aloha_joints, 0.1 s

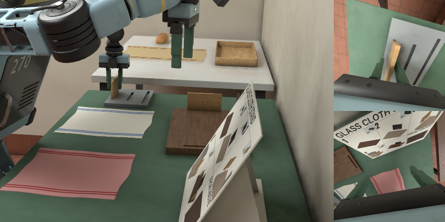R joints 114 20 -67 79 89 -115 59, 536 -117 343, 0 0 -100, 0 -100 0, 110. L joints 95 125 -109 103 94 -57 -108, 106 674 54, 1 -1 -100, 99 14 1, 30. Torso joints 454. Base. Camera 785 -1304 579, -22 93 -29, 97 24 3
[1.654, 2.186, -1.900, 1.790, 1.639, -0.987, -1.882, 0.28, 1.997, 0.355, -1.166, 1.382, 1.551, -2.001, 1.035, 1.00, 0.454, 0.000, 0.000, 0.000]

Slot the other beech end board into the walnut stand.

[1.654, 2.185, -1.901, 1.789, 1.640, -0.987, -1.882, 0.00, 1.997, 0.355, -1.166, 1.382, 1.551, -2.001, 1.035, 1.00, 0.454, 0.000, 0.000, 0.000]
